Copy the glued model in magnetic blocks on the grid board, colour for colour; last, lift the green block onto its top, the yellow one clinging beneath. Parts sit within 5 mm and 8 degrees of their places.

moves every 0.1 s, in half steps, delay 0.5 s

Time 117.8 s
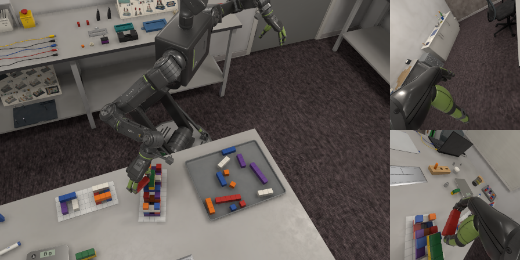C554 R462809403501600499439500421069t515505625i524589625m507589625r490543556l478542551e425787476 L617773604500600500409500542096t515512623i521394624m504394625r487393622l472396602e573769673

R375556488499530503500e501504502
R375556488499526503500e503500493
R376556489498520501500e503494486
R382554491498516501500
R390552493499510503500
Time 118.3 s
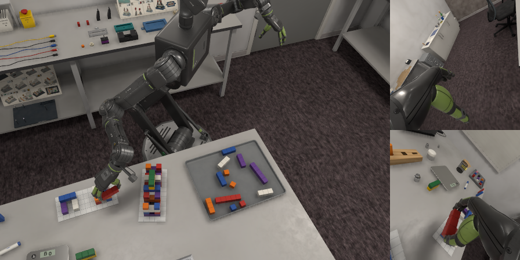C554 R425822397501600500418501443069t515505625i524589625m507589625r490543556l478542551e422789484 L617773604501600500409500542096t515512623i521394624m504394625r487393622l472396602e573769673

R417546495499506503500
R449538496
R476522499
R494508501
R503500501
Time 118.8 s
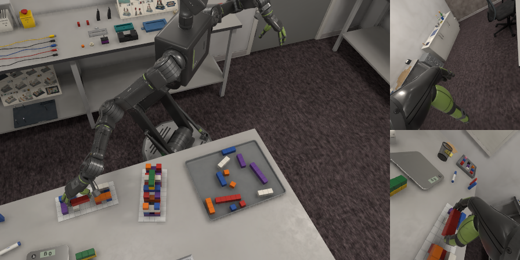C554 R395835394502600500408501461069t515505625i524589625m507589625r490543556l478542551e423788481 L617773604501600500409500541096t515512623i521394624m504394625r487393622l472396602e573769673

hold
R503498501498500501500
hold
R500502500
R500518500501498502500
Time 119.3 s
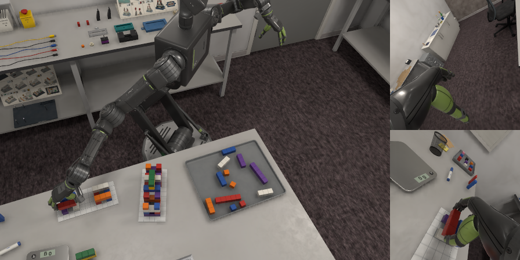C554 R379845393501600499407501464069t515505625i524589625m507589625r490543556l478542551e425787475 L617773604501600500409500542096t515512623i521394624m504394625r487393622l472396602e573769673

R503530501
R503528501
R500520500499500503500t501533495
R502512499
R503506501
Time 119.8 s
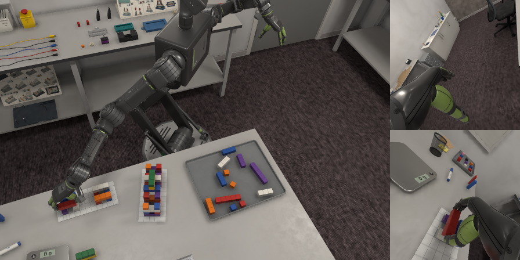C554 R378845393500600499407500464069t515505625i524589625m507589625r490543556l478542551e425787476 L617773604501600500409500542096t515512623i521394624m504394625r487393622l472396602e573769673

R503500501
hold
R501500502500500500500
hold
hold
